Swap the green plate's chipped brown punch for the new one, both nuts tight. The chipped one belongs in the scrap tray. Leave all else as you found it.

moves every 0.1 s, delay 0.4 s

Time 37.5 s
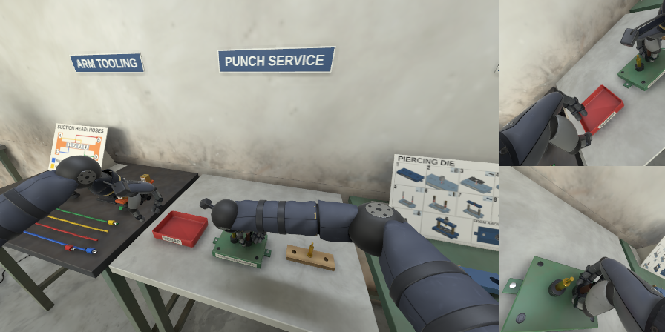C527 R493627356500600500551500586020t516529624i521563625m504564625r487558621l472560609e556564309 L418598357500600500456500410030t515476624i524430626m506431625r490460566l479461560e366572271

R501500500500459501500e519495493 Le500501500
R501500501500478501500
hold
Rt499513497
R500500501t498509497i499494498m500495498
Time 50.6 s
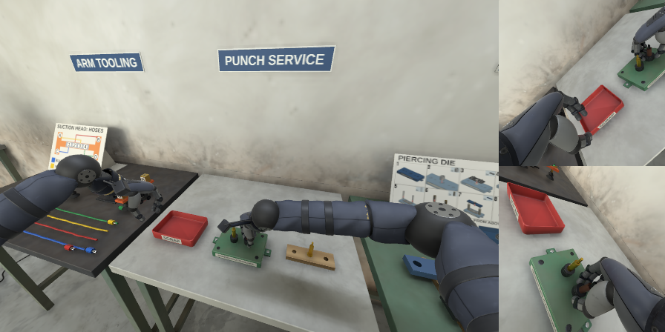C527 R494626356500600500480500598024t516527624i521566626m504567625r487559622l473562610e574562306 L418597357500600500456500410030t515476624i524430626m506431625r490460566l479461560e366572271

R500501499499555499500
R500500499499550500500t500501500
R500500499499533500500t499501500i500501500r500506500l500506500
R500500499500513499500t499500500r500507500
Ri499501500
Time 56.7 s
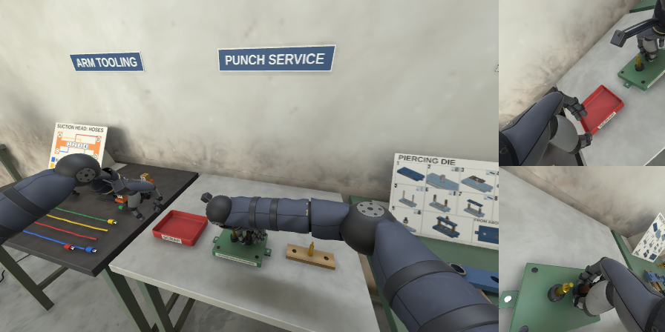C527 R493625357500600500564500576019t515530624i521563626m504564625r487557622l472559609e549564309 L418596357500600500456500410030t515476624i524430626m506431625r490460566l479461560e366572271

R501500500500448501500
R501500500500455501500
R501500500500472501500e511496496
hold
R501500501500498501500
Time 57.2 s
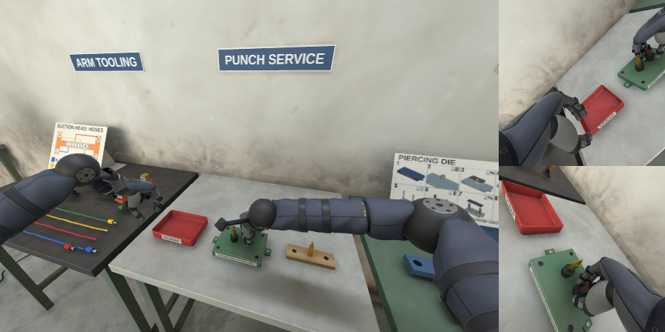C527 R493625356500600500465501594019t516530624i521564626m503564626r487557622l472559609e575559306 L418596357500600500456500410030t515476624i524430626m506431625r490460566l479461560e366572271

R500500501
hold
R500500501500501500500t500512497i500491498m501496499
R500500501500502500500t500505499i500497499m500499499
R500500500500504500500t500499500i500501500m500501500r500501500l500501500
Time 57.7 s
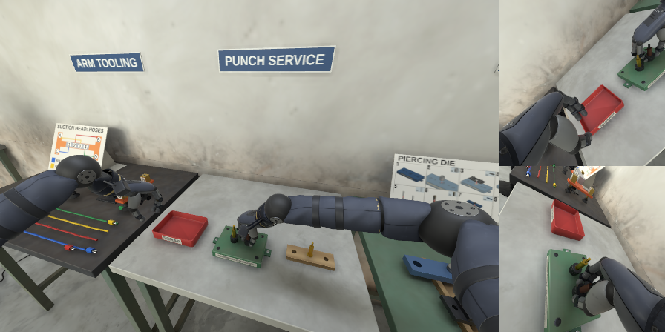C527 R494626356499600500435499576019t516530624i521564626m503564626r487557622l472559609e581559304 L418597357500600500456500410030t515476624i524430626m506431625r490460566l479461560e366572271

R500501500500519499500t500498500i499503500m500502500r500502500l500502500e494508503
R500501501499536499500t500497500i500504500m500503500r500504500l500504500
R499500501500548500500t500496500i500504500m500505500r500505500l500505500
R499499501501555500500
R499499500501558500500i500503500m500502500r500504500l500504500
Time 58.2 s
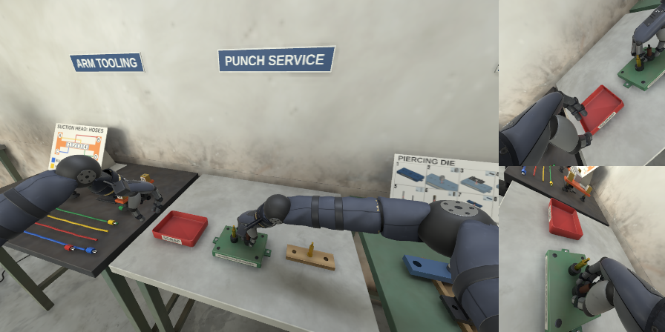C527 R494626356500600500441500580022t516528625i521565626m503565626r487558622l472560609e581559304 L418597357500600500456500410030t515476624i524430626m506431625r490460566l479461560e366572271

R499500501500558500500t500500499i500500499r500507500l500506500
R500500501499558499500t500501500m500499500r500506500e447512504
R501500500499558499500
R501500499500555499500
R500500499500551499500
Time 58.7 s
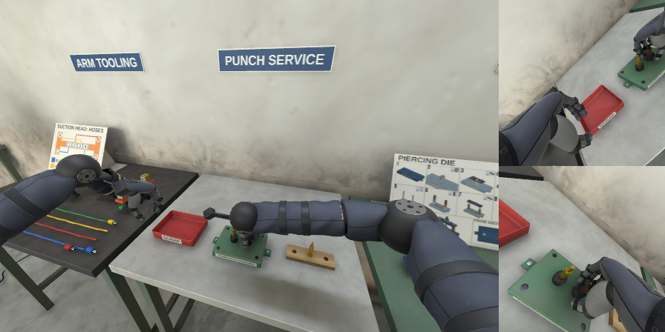C527 R494625356499600500532500595031t515524625i521570626m504570626r487564622l472566609e565562308 L418597357500600500456500410030t515476624i524430626m506431625r490460566l479461560e366572271

R499500499499535499500
R499500499499515500500
R501500499500503500500
Ri500499500
Rt499503499m500497499r500498500l500498500
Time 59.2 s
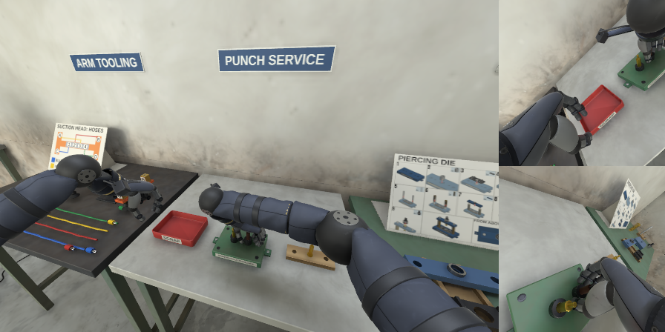C527 R494625357499600501595500530029t516525625i521569625m504569626r487569622l472570609e538568308 L418597357500600500456500410030t515476624i524430626m506431625r490460566l479461560e366572271

Rt499507499i500496500m500494499r500495500l500495500
R500500499500499500500t500506500i500496500r500495500
Rt500499500i500496500m500495500r500495500l501495500
R501500500500499500500t500501500i499500500m501500500r500495500l501496500
R501500500500497500500t500509497i500497499m501499499
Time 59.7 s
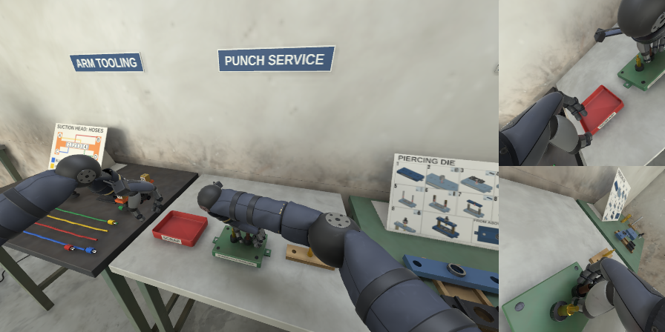C527 R494626356500600500598500517027t515526624i521568625m504567625r487568622l472569609e534569307 L418597357500600500456500410030t515476624i524430626m506431625r490460566l479461560e366572271

R500500499500494500500t501517495i500494498m500499499
R500500500500480500500t501520494i500491498m500497499
R501499500500463500500m500496499
R502499500500451500500t501514496
R502500500500445500500t501516495i499491497m500495498
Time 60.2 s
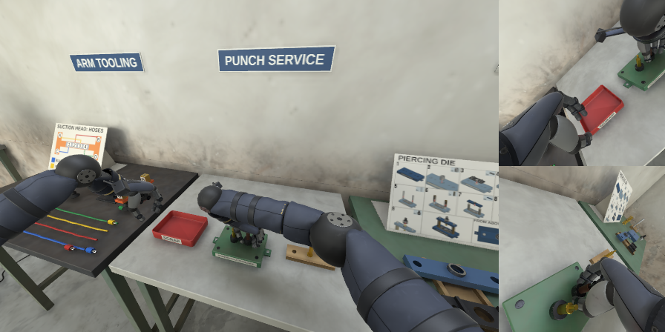C527 R494626356500600500598500521021t515528624i521565625m504564625r487561622l473563609e535569307 L418597357500600500456500410030t515476624i524430626m506431625r490460566l479461560e366572271

R502500500500443501500t501517495
R502500501500443501500
R501500501500442500500
R501500500500442500500
R501499500500445501500
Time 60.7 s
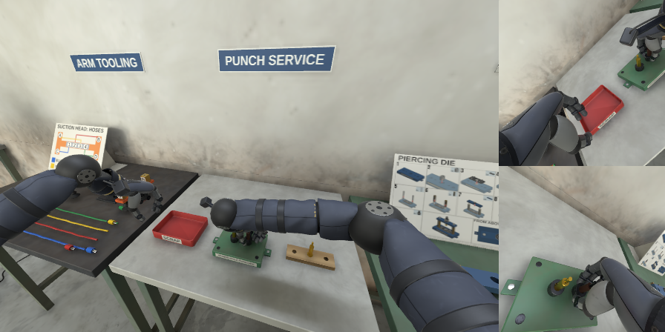C527 R494626356500600500553500585019t516530624i521565625m504563625r487560622l473562609e553564309 L418597357500600500456500410030t515476624i524430626m506431625r490460566l479461560e366572271

R500497500500450501500e525491492 Le500501500
R500496501501466501500e513488495
Re504491498
R500498501500497501500
hold
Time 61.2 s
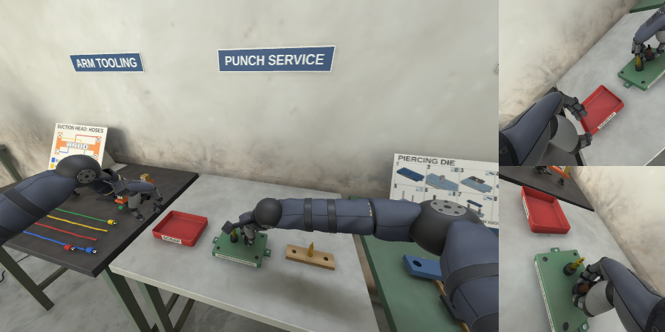C527 R494625356501600499453501588019t516531624i521565625m503564625r487560622l473562609e577560305 L418597357500600500456500410030t515476624i524430626m506431625r490460566l479461560e366572271

hold
hold
R500496501
R500491500
R500485500
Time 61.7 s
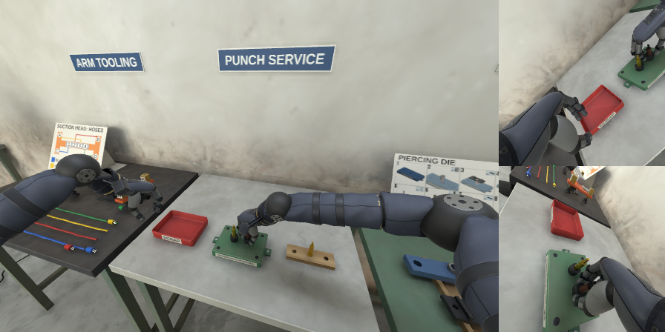C527 R494624356500600500435500576019t515531624i521565625m503564625r487560622l473562609e580556303 L418597357500600500456500410030t515476624i524430626m506431625r490460566l479461560e366572271

R500482500t500515495i500490497
R500479500
R500477499 L501500500
R500477499 L507500500500501500500
R501476499 L515500499500502500500
